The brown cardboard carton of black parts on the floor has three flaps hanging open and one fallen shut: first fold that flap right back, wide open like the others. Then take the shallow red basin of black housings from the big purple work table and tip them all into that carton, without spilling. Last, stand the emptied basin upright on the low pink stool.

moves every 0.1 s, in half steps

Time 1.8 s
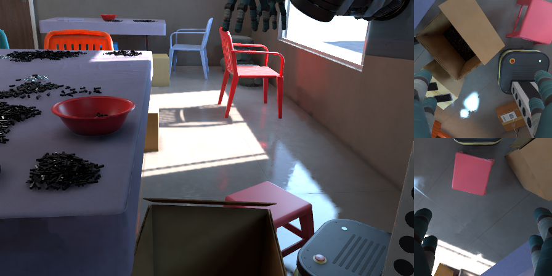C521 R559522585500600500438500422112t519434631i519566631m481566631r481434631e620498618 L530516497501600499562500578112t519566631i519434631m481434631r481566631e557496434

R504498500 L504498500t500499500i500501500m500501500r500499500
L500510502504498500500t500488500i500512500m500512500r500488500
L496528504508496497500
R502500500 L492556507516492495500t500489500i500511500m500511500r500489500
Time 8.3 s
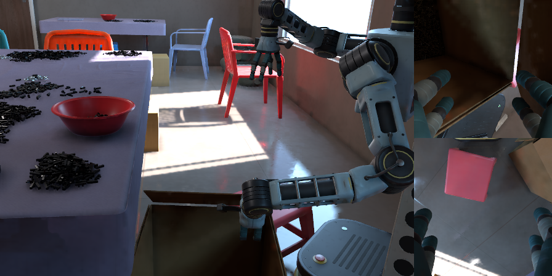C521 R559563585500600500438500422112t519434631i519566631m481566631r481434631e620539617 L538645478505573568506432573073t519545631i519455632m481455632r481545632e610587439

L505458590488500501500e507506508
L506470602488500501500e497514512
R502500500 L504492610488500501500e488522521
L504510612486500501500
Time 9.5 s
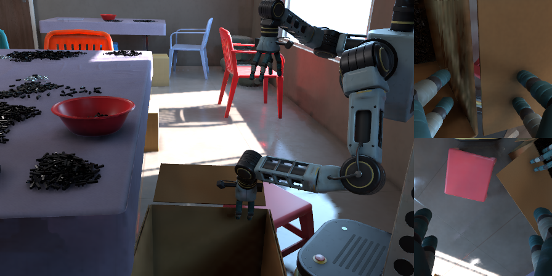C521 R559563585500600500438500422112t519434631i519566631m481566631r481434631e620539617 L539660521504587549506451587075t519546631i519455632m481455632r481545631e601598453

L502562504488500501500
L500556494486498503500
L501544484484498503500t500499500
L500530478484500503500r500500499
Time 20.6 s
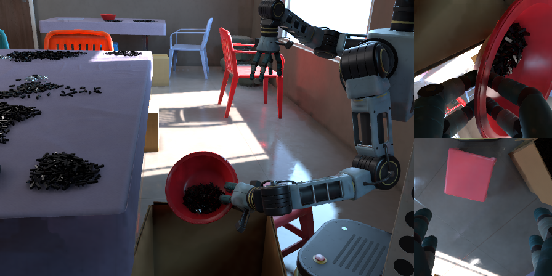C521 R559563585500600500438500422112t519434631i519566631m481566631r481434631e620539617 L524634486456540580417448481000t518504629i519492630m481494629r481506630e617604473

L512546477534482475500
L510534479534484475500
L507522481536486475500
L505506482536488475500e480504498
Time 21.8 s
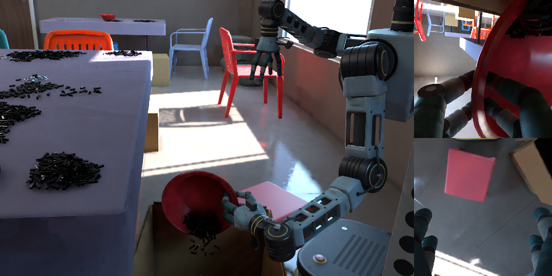C521 R559563585500600500438500422112t519434631i519566631m481566631r481434631e620539617 L523631477453500588412513453000t518504629i519491630m481494629r481505630e608605471

L501472484545498487500t501474482m500537470
L503476484545498489500
L505478482543498489500
L505482484541498491500r500460462
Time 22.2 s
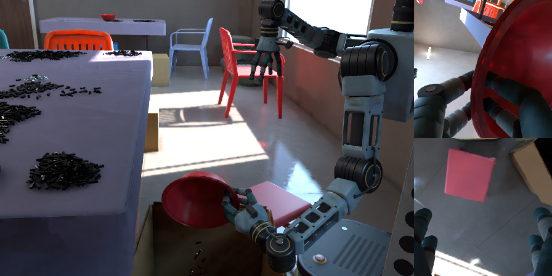C521 R559563585500600500438500422112t519434631i519566631m481566631r481434631e620539617 L523627474451481585415531458000t518504629i519491630m481494629r481505630e605605470

L503484486537498491500e492498495
L503488490530498494500
L503490492522498496500
hold
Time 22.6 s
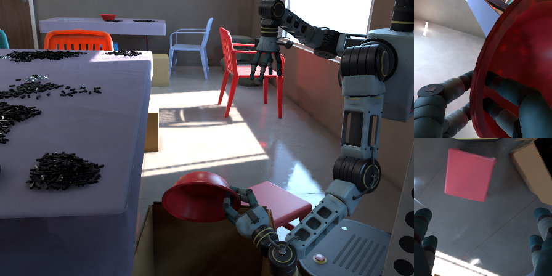C521 R559563585500600500438500422112t519434631i519566631m481566631r481434631e620539617 L524625472449468580417541463000t518504629i519491630m481493629r481505630e604604470

L502496498506500500500
hold
hold
hold
L499490508496502506500i500542463
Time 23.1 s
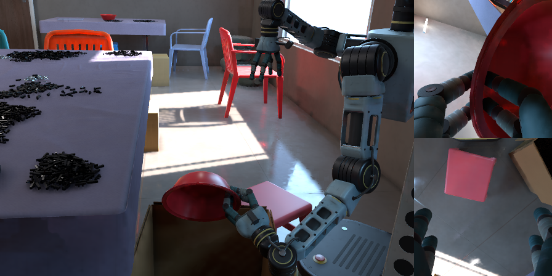C521 R559563585500600500438500422112t519434631i519566631m481566631r481434631e620539617 L524625472449467580417542464000t518504629i519491630m481493629r481505630e604605470

L493484517491504513500
L484474529484508523500
L479468538478510530500e485498491
L475462544474512534500e485496485
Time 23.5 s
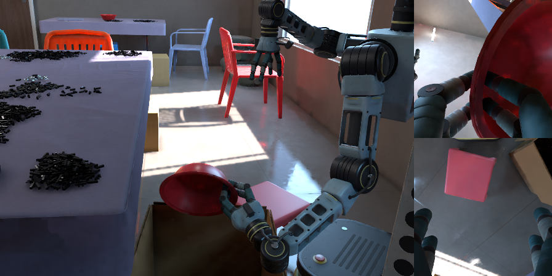C521 R559563585500600500438500422112t519434631i519566631m481566631r481434631e620539617 L521622476456469584411530464000t518504629i519492630m481493629r481505630e602604470

L475460546472514534500
L474460548473514536500
L474460548473514536500
L473460546475514536500
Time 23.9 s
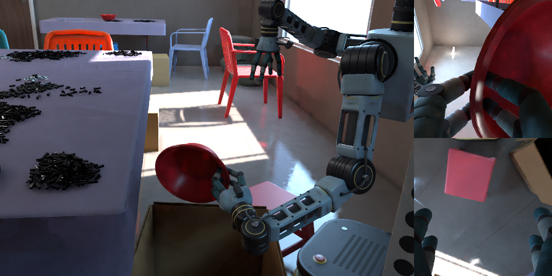C521 R559563585500600500438500422112t519434631i519566631m481566631r481434631e620539617 L517615484469475592405505469000t518504629i519492630m481493629r481505630e599604468

L473458546473514536500
L473458546473514536500
L473458546473512536500
L474460548473512536500
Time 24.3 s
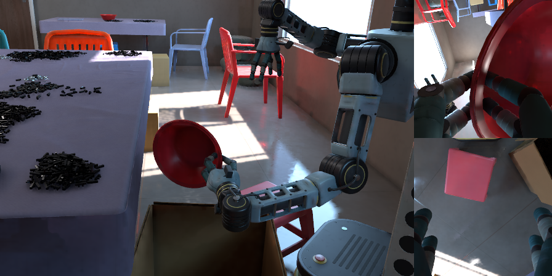C521 R559563585500600500438500422112t519434631i519566631m481566631r481434631e620539617 L512608492481486597404481478000t518504629i519492630m481493629r481505630e593603467

L476460550473512536500
L482464553473514536500
L491470561473516536500e473496508
L499480570472516534500
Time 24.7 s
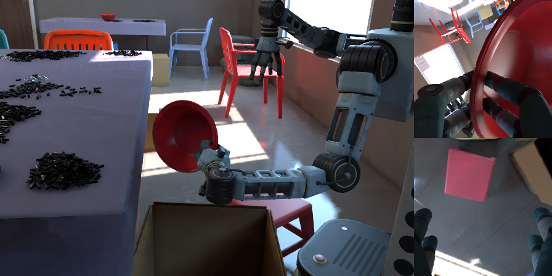C521 R559563585500600500438500422112t519434631i519566631m481566631r481434631e620539617 L508603502491499600409458491000t518504629i519492630m481493629r481505630e588602466

L508488580472516534500
L519498589474518534500
L529506596474520532500t501474483i499542463m499537471r499460462
L540516603472520532500e508506521
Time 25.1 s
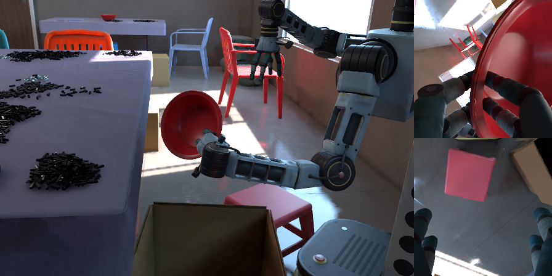C521 R559563585500600500438500422112t519434631i519566631m481566631r481434631e620539617 L510602517500515599420441509000t518504629i519492630m481493629r481505630e587602469

L548522609472520532500e514508523
L555528612472522532500e514508525
L557532616472522530500e512508523
L559534616472522530500e508506525
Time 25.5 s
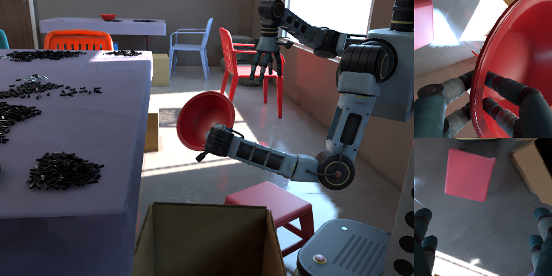C521 R559563585500600500438500422112t519434631i519566631m481566631r481434631e620539617 L519607536508532594434431529000t518504629i519492630m481493629r481505630e589604473

L559536616472522530500e504506526
L560542612472522530500e502504526
L564548608474524530500i499542463m499537471r499459461e502504526
L569560597474524530500e504504524
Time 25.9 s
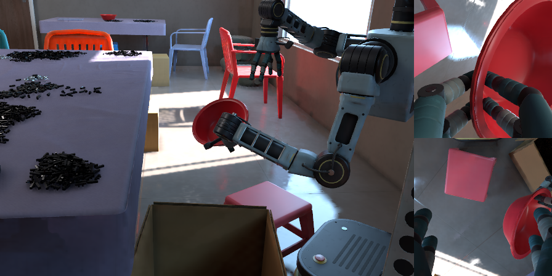C521 R559563585500600500438500422112t519434631i519566631m481566631r481434631e620539617 L529615556513549586452427549000t518504629i519492630m481493629r481505630e590604477

L573570587474526530500e508504521
L576582573476526530500e511504517
L577590560478526530500e515504513
L580598544480526528500e521504506
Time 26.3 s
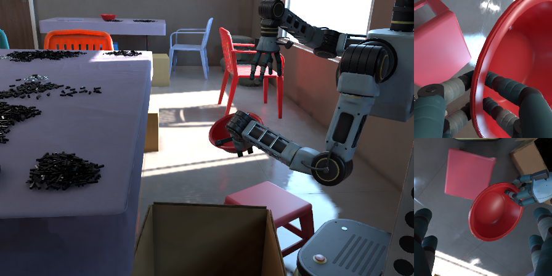C521 R559563585500600500438500422112t519434631i519566631m481566631r481434631e620539617 L541628569515564576474429565000t518504629i519492630m481493629r481505630e592605480

L581604534480528526500e522502504
L580606526480528526500e522502504
L578608524482526525500e519502509
L578608522482526525500e517504513
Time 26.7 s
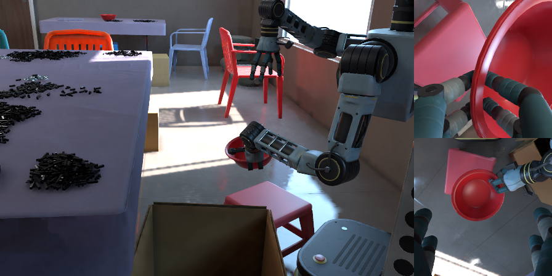C521 R559563585500600500438500422112t519434631i519566631m481566631r481434631e620539617 L554647575516575565496435576000t518504629i519492630m481493629r481505630e596606481

L574608523482526523500e515502519
L570606521484524521500e512502525
L559604518485520519500e508502529
L545600511491514515500e504500528
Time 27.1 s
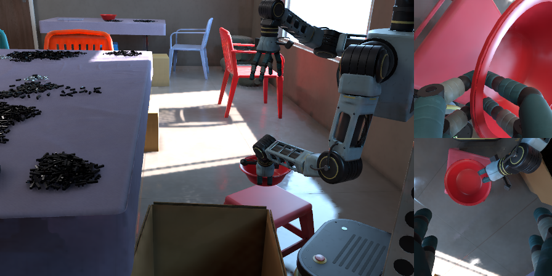C521 R559563585500600500438500422112t519434631i519566631m481566631r481434631e620539617 L566666579515583554515444581000t518504629i519492630m481493629r481505630e598606485

L529592508495510508500e500500530
L514576503
L506558502498502502500
L502532500
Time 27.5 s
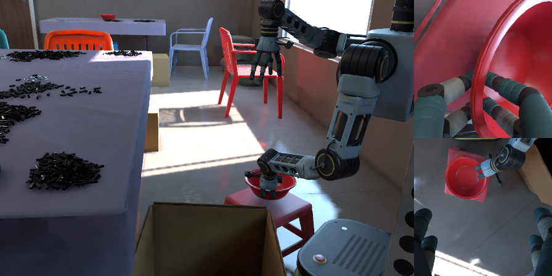C521 R559563585500600500438500422112t519434631i519566631m481566631r481434631e620539617 L570680580514585551521447582000t518504629i519492630m481493629r481505630e597606490

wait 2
Lt502475483i499542462m499537471r499459460
hold
L500500500
L500504500i499542462m499537471r499459460
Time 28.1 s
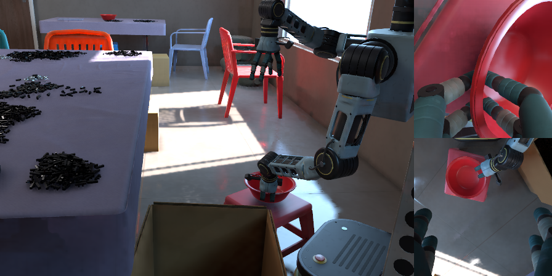C521 R559563585500600500438500422112t519434631i519566631m481566631r481434631e620539617 L570682580514585551521447582000t518504629i519492630m481493629r481505630e597606490

L500508500i499542462m499537471r499459460
L500510500i499542462m499537471r499459460
L500512500i499542462m499537471r499459460
L500512500i499542462m499537471r499459460
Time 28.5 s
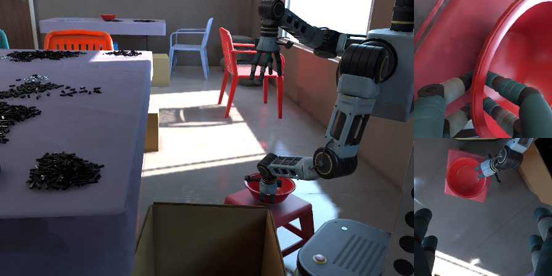C521 R559563585500600500438500422112t519434631i519566631m481566631r481434631e620539617 L570684580514585551521447582000t518504629i519492630m481493629r481505630e597606491

L502512500i499542462m499536471r499459460
L502512500i499542462m499536472r499459460
L502512500i499542462m499536472r499459460
L500514500i499542462m499537472r499459460
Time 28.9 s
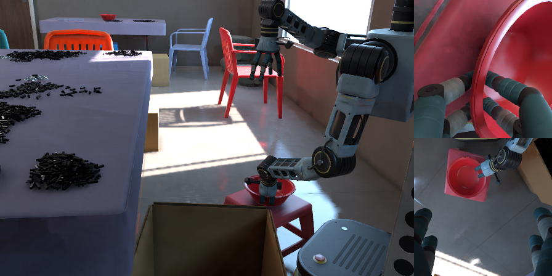C521 R559563585500600500438500422112t519434631i519566631m481566631r481434631e620539617 L570687580514585551521447582000t518504629i519492630m481493629r481505630e596606492

L500512500i499542462m499537472r499459460
L500514500i499542462m499537472r499459460
L502498500i499542462m499537471r499459460
hold
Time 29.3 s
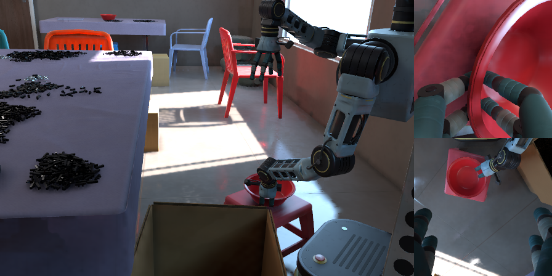C521 R559563585500600500438500422112t519434631i519566631m481566631r481434631e620539617 L570688580514585551521447582000t518504629i519492630m481493630r481505630e596605493

L502496500
hold
hold
hold
L500496498t501482489i499533476m499528482r499468475
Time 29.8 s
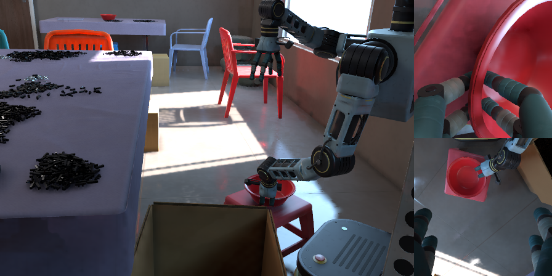C521 R559563585500600500438500422112t519434631i519566631m481566631r481434631e620539617 L570688580514585551521447582000t518504629i519492630m481493630r481505630e596606493

L500494496t500494498i500511495m500509496r500489495
L500494496t500501500i500499500m500499500r500501500
L500494496t500503500i500497500m500497500r500503500
L500494496t500506500i500495500m500495500r500506500
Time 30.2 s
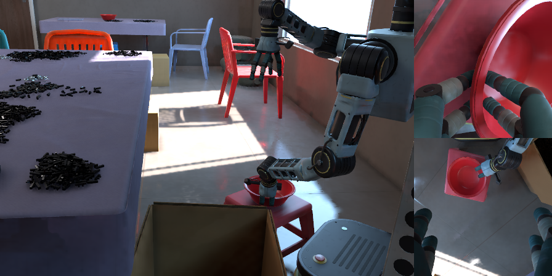C521 R559563585500600500438500422112t519434631i519566631m481566631r481434631e620539617 L570687579514585551521447582002t518507630i519489631m481490630r481508631e596606492

L500494496t500521500i500481499m500480500r500520499
L500494496t500533500i500469499m500468500r500531500
L500494496t500528500i500475500m500474500
L500494496t500516500i500485500m500484500
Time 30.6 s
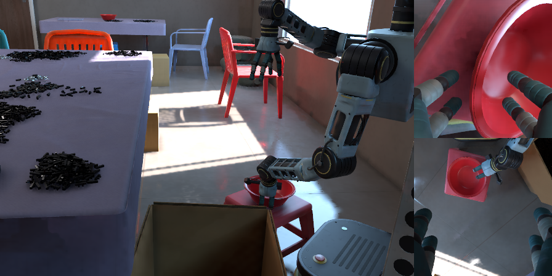C521 R559563585500600500438500422112t519434631i519566631m481566631r481434631e620539617 L569686579514585551521447582059t518538630i519463631m481464631r481535631e596606491

L500490494
L499476486
L496458476
L491432461
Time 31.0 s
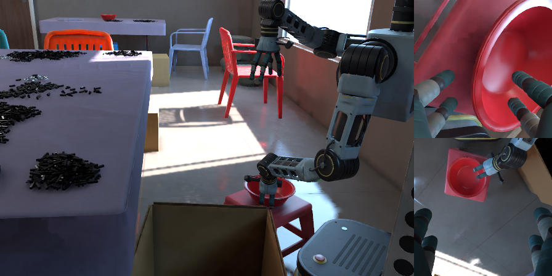C521 R559563585500600500438500422112t519434631i519566631m481566631r481434631e620539617 L569681576514585551521447582064t518540631i519460631m481460631r481539631e597606487

L488412449e513498431
L488402443e511496429
L488406445e507494437
L489424455
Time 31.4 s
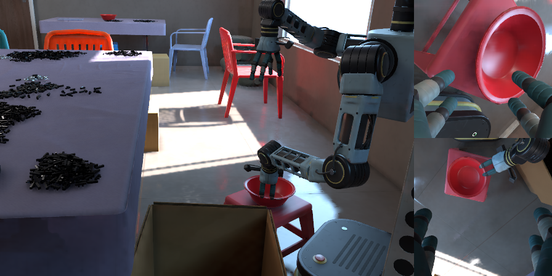C521 R559563585500600500438500422112t519434631i519566631m481566631r481434631e620539617 L566665567513585551521447582064t518540631i519460631m481460631r481539631e599605475

L491444467
L497466480
L499484492
hold
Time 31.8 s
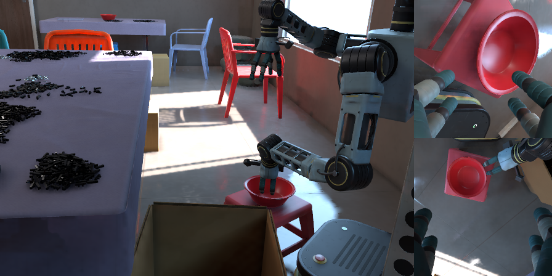C521 R559563585500600500438500422112t519434631i519566631m481566631r481434631e620539617 L566660563514585551521447582064t518540631i519460631m481460631r481539631e599605470

hold
hold
hold
hold
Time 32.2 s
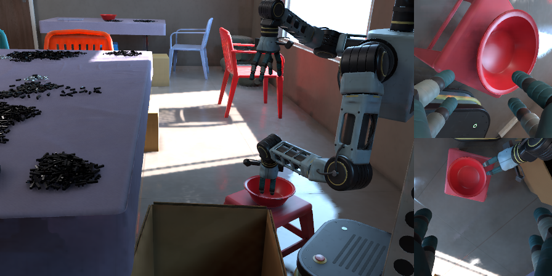C521 R559563585500600500438500422112t519434631i519566631m481566631r481434631e620539617 L566660563514585551521447582064t518540631i519460631m481460631r481539631e599605471

hold
hold
hold
hold
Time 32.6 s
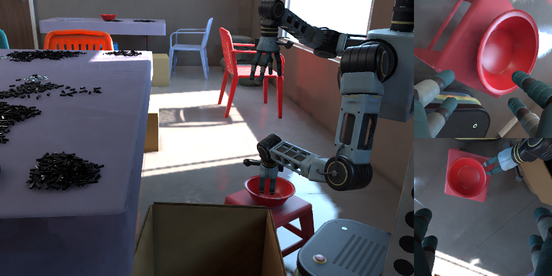C521 R559563585500600500438500422112t519434631i519566631m481566631r481434631e620539617 L566660563514585551521447582064t518540631i519460631m481460631r481539631e599605471

done
